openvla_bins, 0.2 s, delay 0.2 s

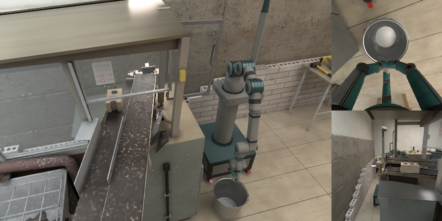R 529 496 1777, 2 84 55, 84 29 -46, 13, tips 0 -10 178, 8 5 177, -26 14 184. Camera 1965, -2 -78 -62

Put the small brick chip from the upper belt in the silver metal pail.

128 154 147 131 128 127 0 128 128 128 128 128 128 128 128 128
